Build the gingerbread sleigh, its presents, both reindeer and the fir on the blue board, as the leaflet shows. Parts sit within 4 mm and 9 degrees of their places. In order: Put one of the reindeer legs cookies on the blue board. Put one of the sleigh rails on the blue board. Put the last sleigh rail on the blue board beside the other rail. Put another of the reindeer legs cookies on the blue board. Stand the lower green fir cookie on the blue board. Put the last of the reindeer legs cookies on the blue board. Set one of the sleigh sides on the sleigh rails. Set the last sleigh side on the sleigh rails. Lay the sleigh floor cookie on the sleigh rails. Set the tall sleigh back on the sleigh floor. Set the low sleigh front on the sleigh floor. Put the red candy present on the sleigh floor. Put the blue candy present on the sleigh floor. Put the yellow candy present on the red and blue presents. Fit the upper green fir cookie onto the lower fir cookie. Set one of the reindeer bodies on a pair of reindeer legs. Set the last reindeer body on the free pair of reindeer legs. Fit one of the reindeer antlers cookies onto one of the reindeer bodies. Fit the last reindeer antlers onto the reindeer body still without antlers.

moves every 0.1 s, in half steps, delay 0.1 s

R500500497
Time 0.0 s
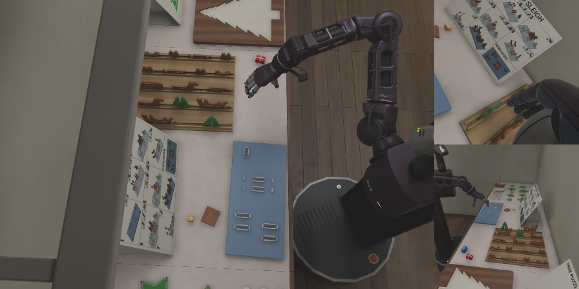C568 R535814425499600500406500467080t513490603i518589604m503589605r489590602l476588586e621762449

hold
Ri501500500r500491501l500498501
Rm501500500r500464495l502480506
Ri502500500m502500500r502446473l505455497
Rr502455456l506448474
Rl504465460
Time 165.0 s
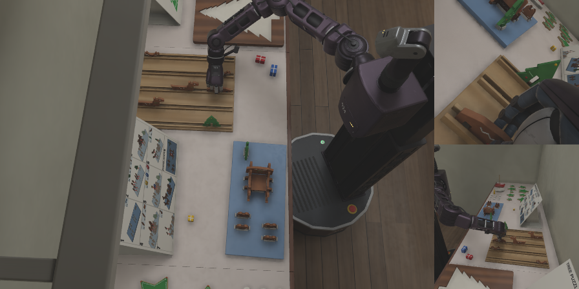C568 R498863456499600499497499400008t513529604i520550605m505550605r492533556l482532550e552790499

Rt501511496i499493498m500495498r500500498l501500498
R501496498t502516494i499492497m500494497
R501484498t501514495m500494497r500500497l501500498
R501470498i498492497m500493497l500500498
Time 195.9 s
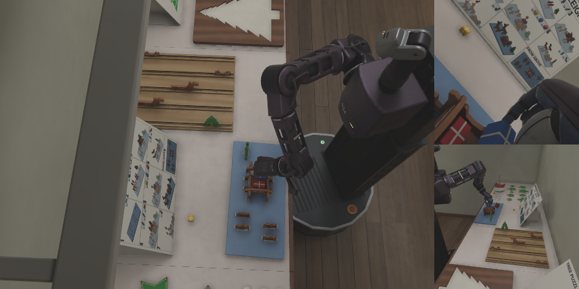C568 R532842361500598520400498509021t513516604i513562605m505538553r492536547l482535543e540757402

hold
Rt501517496i502484496
R502502501t501515497i502485497
R502506501506500500500t501514497i502487497
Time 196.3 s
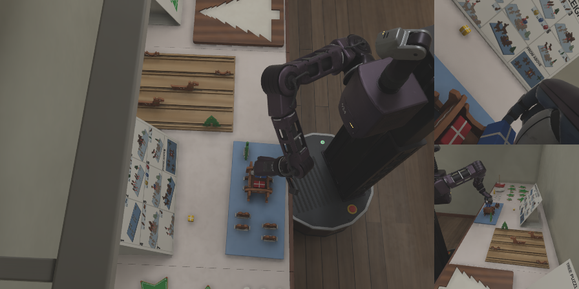C568 R532842361500598520400498509021t513516604i513561605m505538553r492536547l482535543e539757402

R500514500t501513498i501487497
R501522498
R501528498
R503530500t501513498i502488498
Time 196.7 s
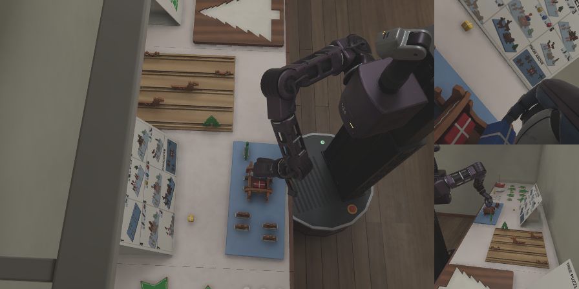C568 R532846361500598522400498509021t513516605i512561605m505538553r492536547l482535543e539759400

R502528501t501512498i502489498
R504528501t500511498i501490498
R504524501t500510498
R503522500
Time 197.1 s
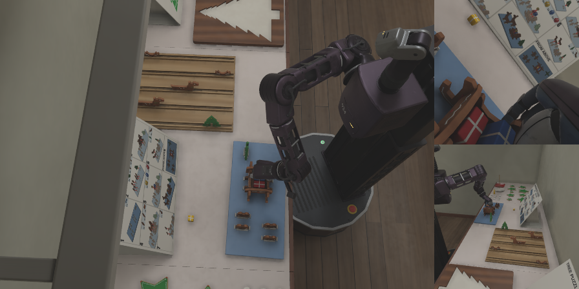C568 R533852361500598522400498509021t513516605i513562605m505538553r492536547l482535543e539763399

R502516501i501491498
Rt501510498i501490498
Rt501512498i501489498
Rt502515497i502486497
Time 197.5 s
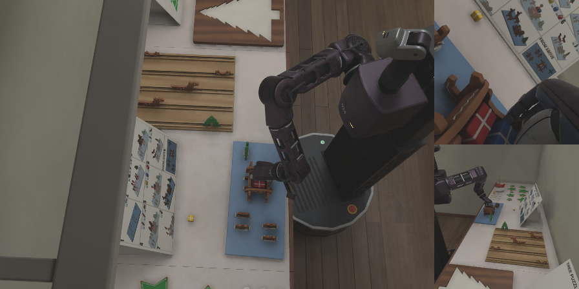C568 R533854362500598522400498509021t512516604i512562605m505538553r492536547l482535543e539766398

Rt501517496i502484496
R501500498t501508499i501492499
Rt500499500i499500500
Rt500497500i500502500
Rt500496500i500504500
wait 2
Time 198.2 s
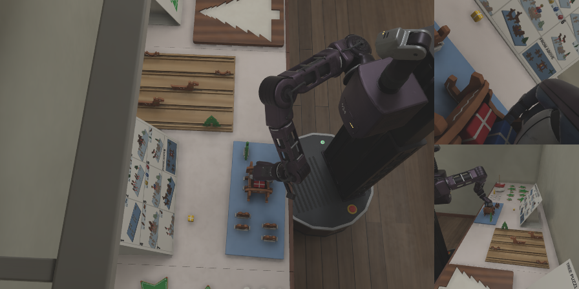C568 R533854362500598522400498509025t512514604i512564605m505538553r492536547l482535543e539766398

hold
hold
R503486500
R503462500
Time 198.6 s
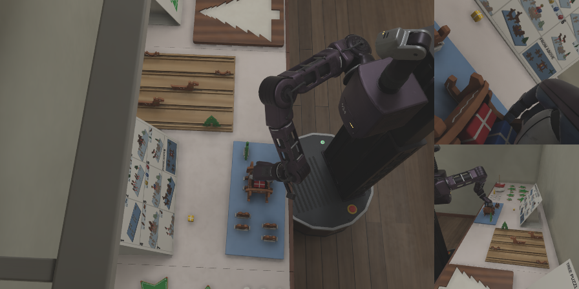C568 R533855362500598522400498509027t512512604i512566605m505538553r492536547l482535543e539766398

R502444501m500499502r500500501l500500501
R497442503m500499505l500498502e505454515
R480458511500492500500m500498506r500498505l500499502e491466535
R448480523497482497500m500499506r500499503l501498504e466494566
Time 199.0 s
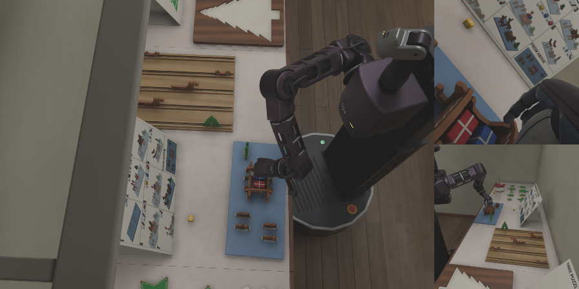C568 R532845362500598522400498509027t512512604i512566605m505537554r492536548l482535544e539759401

R419498538494474498500m500500505l500500503e450514594
R400508548493470496500r500500502l500500502e451518608
R397516551491468498500l500500501
R398522549491468498500m500500501l500500501e466534609
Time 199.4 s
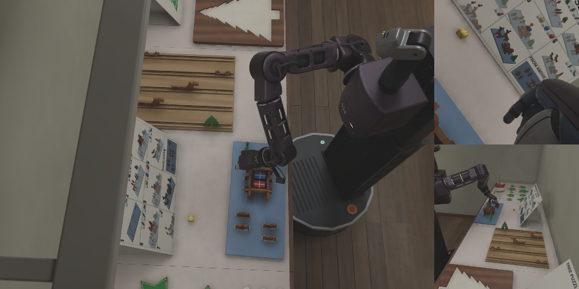C568 R518843368499598519400500492027t512512604i512566605m505537561r492534551l482533547e531760417

R409524543491470498500r500500502l500500501e472550605
R425522538493474499500l500500501e481552589
R451514526494482500500r500500502l501500501
R477506512497492500500
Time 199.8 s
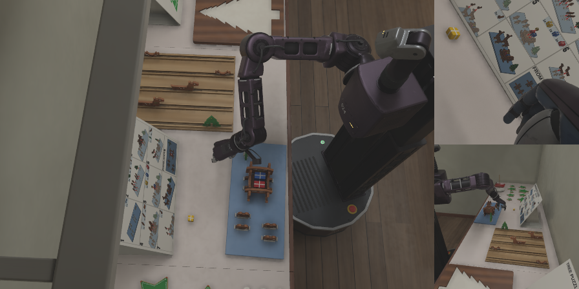C568 R499848377498599513404501472027t512512604i512566605m505537562r492534554l481533548e525768437

Rr500500501
Rl500500501
R504500498
hold
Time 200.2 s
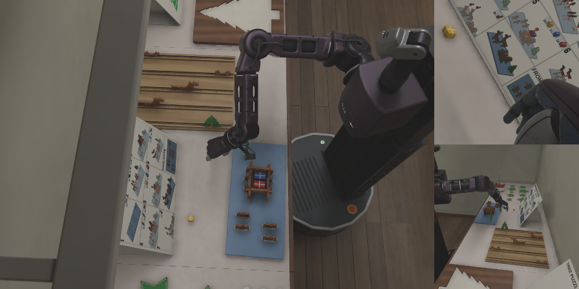C568 R495849379497599511405501468027t512512604i512566605m505537562r492534555l482533550e525770441

hold
R505498497
hold
hold
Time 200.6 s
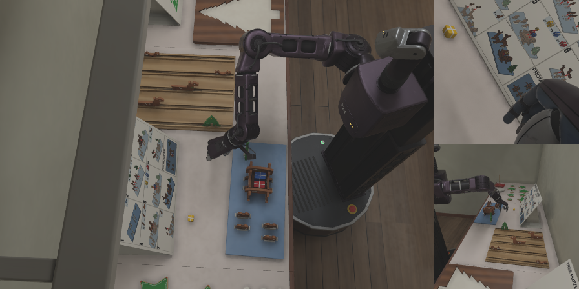C568 R496849379497599511405501468027t512512604i512566605m505537562r492534555l482533550e525770440

R501500498
hold
B500500501
B501502509
B502505525
B504508543
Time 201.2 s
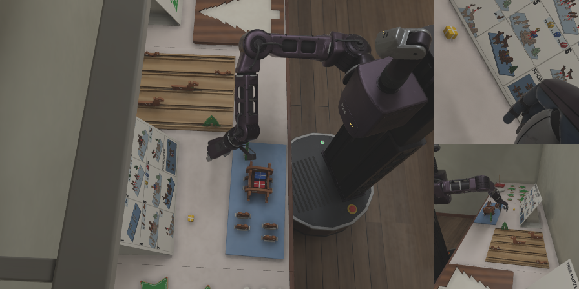C568 R496849378497599511405501468027t512512604i512566605m505537562r492534555l482533550e525770439

B505510557
B506512566
B505513568
B505512565
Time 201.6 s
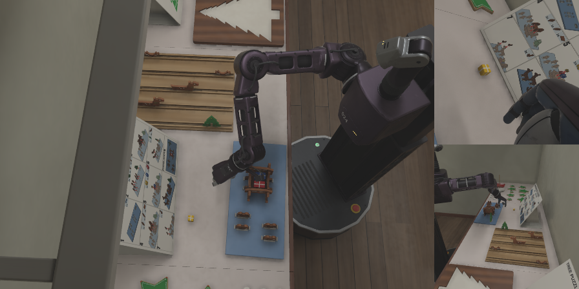C568 R501849353496599511411501454027t512512604i512566605m505537562r492534555l482533550e520770419

B505510557
B504508543
B502505525
hold
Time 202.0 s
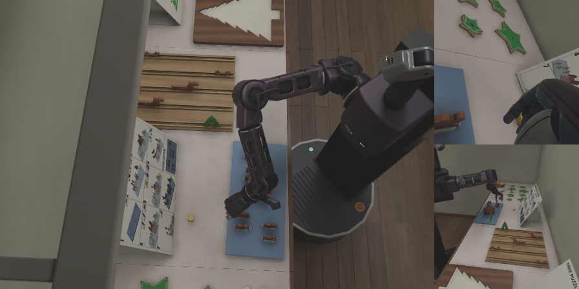C568 R511849328494599510420501440027t512512604i512566605m505537562r492534555l482533550e519770396

hold
hold
hold
hold
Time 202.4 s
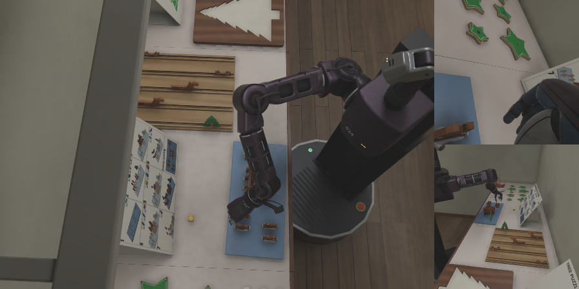C568 R512849327494599510421501439027t512512604i512566605m505537562r492534555l482533550e520770394

hold
hold
R476504503498492499500t500505500i500496500
R451510505497484497500i501495500e485524535
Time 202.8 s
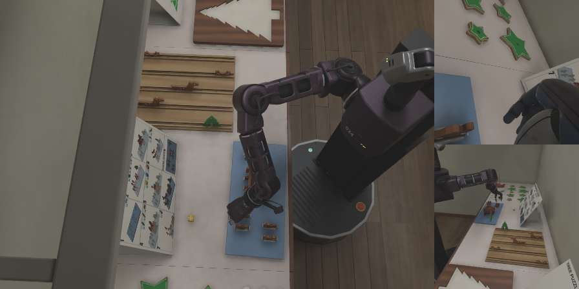C568 R512849326494599510421501439027t512512604i512566605m505537562r492534555l482533550e520770394

R425514507495478496500i500496500e482534548
R411516507494474495500t501506499i501494499e486530541
R406520508494472495500t500499500i500499500e490534533
R404522509494470495500t500499500i500501500e492544525
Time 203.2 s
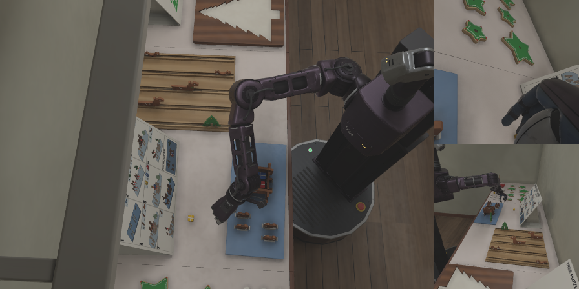C568 R498852327496600507431502428019t513517604i513561605m505536562r492534555l482533550e517775402

R406524511493470496500t500498500
R410526509493472496500
R429530505494480498500
R451532502496486499500
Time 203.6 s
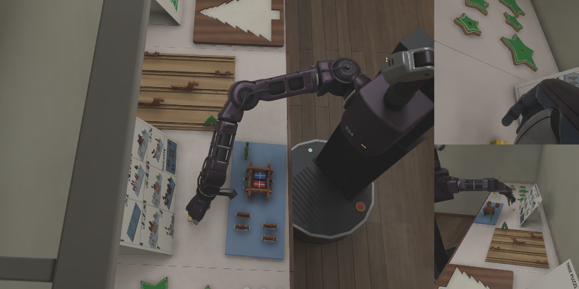C568 R479857329499600502447501415020t513516604i513562605m505537562r492534555l482533550e516785404

R476522500497492500500
hold
hold
hold
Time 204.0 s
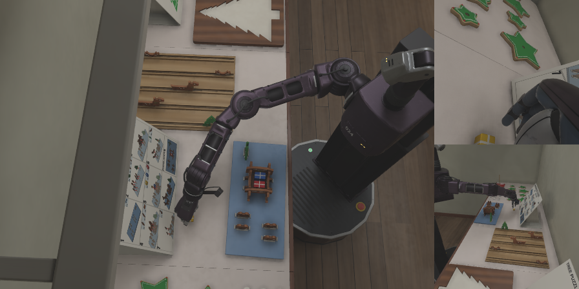C568 R472862330500600500453500412020t513516604i513562605m505537562r492534555l482533550e517793402

hold
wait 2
R501498498
hold
R503498500
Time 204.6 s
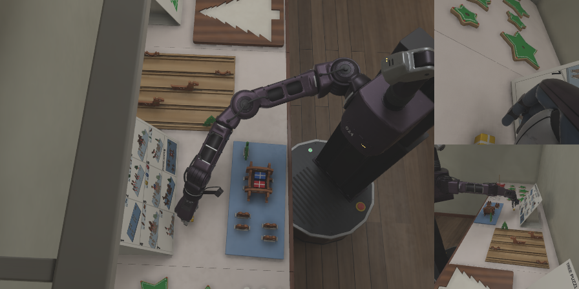C568 R472862330500600500453500412020t513516604i513562605m505537562r492534555l482533550e517793402

hold
hold
R503500500500494500500
R501500498499486502500
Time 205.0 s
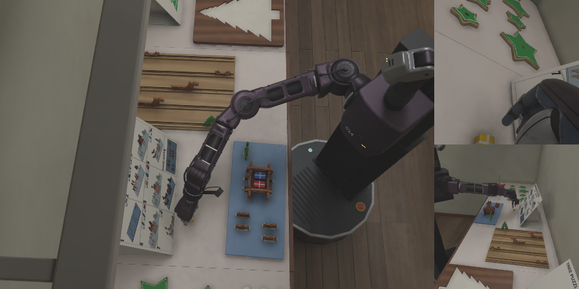C568 R472862330500600500453500412020t513516604i513562605m505537562r492534555l482533550e517793402

R501502498500482500500
R503502500500482500500
R503502500500482500500
R503502500502482501500
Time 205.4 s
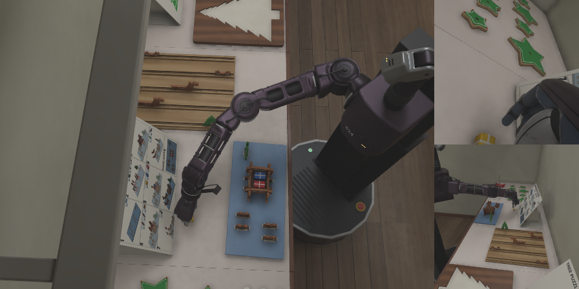C568 R472862330500600500463500407020t513516604i513562605m505537562r492534555l482533550e518797401

R503504500502482501500
R501502498500480500500
R502504501500480500500
R502504501500482500500
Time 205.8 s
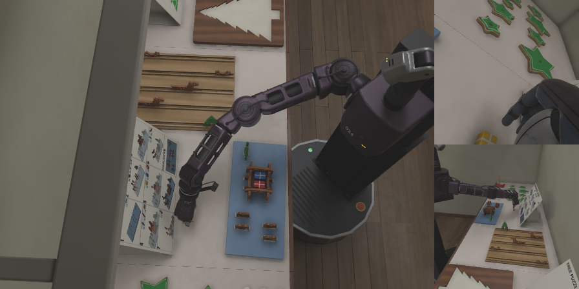C568 R472863330500600500476500403020t513516604i513562605m505537562r492534555l482533550e519800398

R500508500500482500500
R503514500500484500500
R506524500500490500500
R509528502
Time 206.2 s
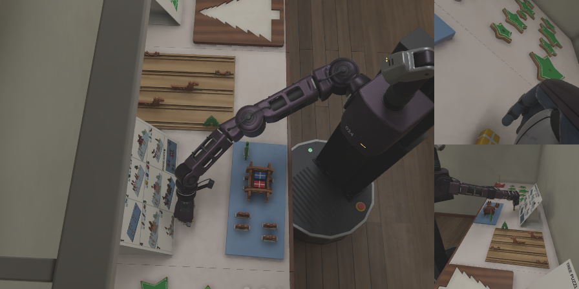C568 R472865330500600500488500401020t513516604i513562605m505537562r492534555l482533550e523803391

R508520499
R504506501
hold
hold
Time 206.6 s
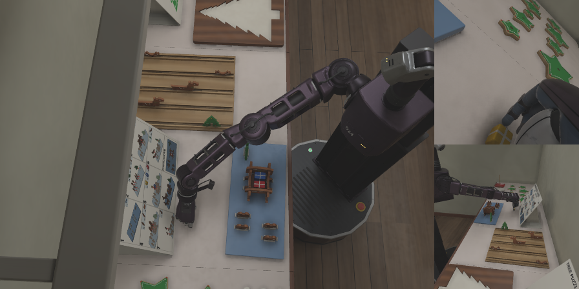C568 R472870330500600500490500401020t513516604i513562605m505537562r492534555l482533550e526805386

hold
Rt500504500i500495500
hold
Rt500504500
Rt500503500i500495500
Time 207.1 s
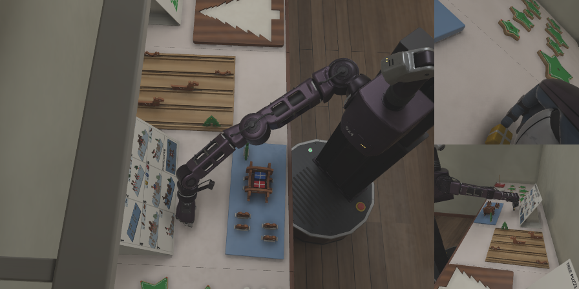C568 R472869330500600500490500401015t513519604i513558605m505537562r492534555l482533550e526805386

Rt500503500
Rt500503500
Rt500503500
Rt500501500i500498499
Rt500507499i501491498m500500499r500500499l500500499
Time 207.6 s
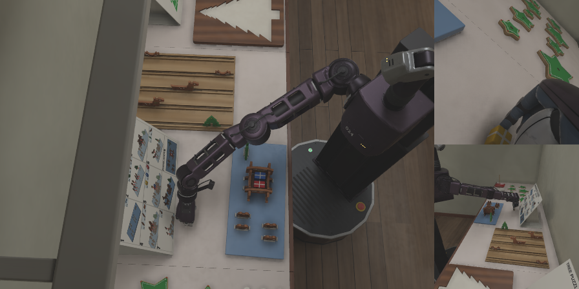C568 R472869330500600500490500401010t513523604i513555605m505537562r492534555l482533550e526805386

Rt501513496i502485495m500500497r500500497l500500498
R503496500t502517495i503483494l501500498
R500484500m500500497l501500498
R500470500t501515495i502485495m500500497r500500498l501500498
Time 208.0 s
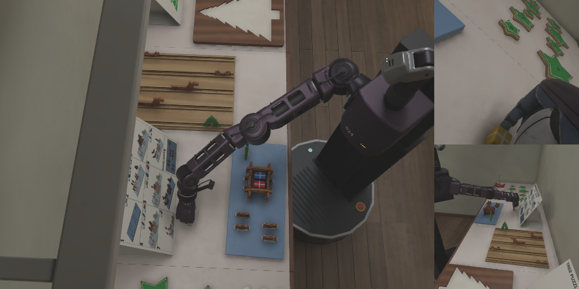C568 R472869330500600500490500401007t513524604i513552605m505537560r492534553l482533548e526805386

R500456500t501514496i502486496r500500498
R503450500t501513496i502487496m500500497r500500498l500500498
R503464500t501511497i502488496r500500498l500500498e486474525
Rt501508498i501492497m500500497r500500498
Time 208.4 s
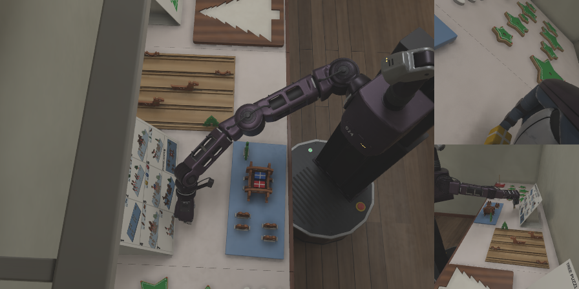C568 R472862330500600500490500401007t513524604i514552605m505537557r492534551l483533546e521801394

Rt500505499i500494498r500500498l500500498
R503498500t500504499i500496499m500501499r500501499l500501499
R504498501t500503499i500497499m500500501l500501500
R514496505499510502500t500503499m500500502r499501501l500500501
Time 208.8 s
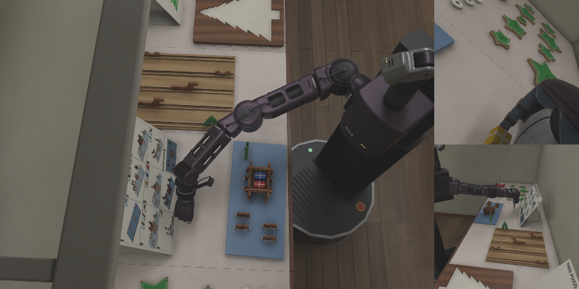C568 R472860330500600500490500401008t513524604i513552605m506537554r492534549l482534544e520799395

R528494511500522503500t500502499m500500503r499500502l500500502
R542490518500530500500t501505499i501495499
R551488521500536500500t501509498i501491498m500501500l501500500
R558488522498538499500t501513497i502488496m500500498r500501498l500500499
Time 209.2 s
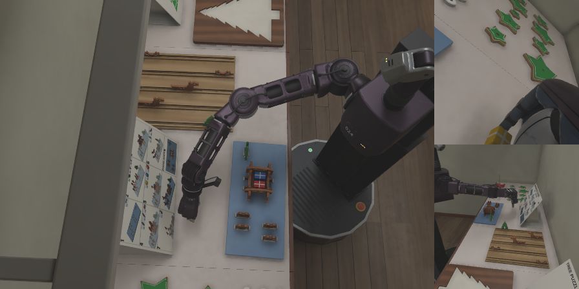C568 R476859332499600500477500403009t513523604i513552605m506537557r491535550l482534546e516794406

R562488523498540499500l500501498
R560488523500540497500t501510498i502489497m500500498e495462533
R558486522500540497500t500508498i501492498m500501498r500501498l500501498e498486536
R554486520498540499500t500507498i501493498e498500530
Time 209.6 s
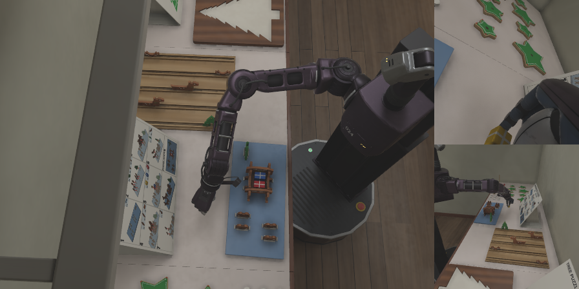C568 R488857337499600500451500413008t513524604i513552605m506537555r491535548l482535544e515782415

R554482520500540500500t500505499i500495499m499500500r501500500l501500500e499502526
R557480520500540500500t500504499i500496499m500499502r500499502l501499501e500500518
R554480520500540500500t500503499i500497499m500499503r500499503l501499502e499498513
R553478522500540500500t500502500m500499503l500499503e500496503
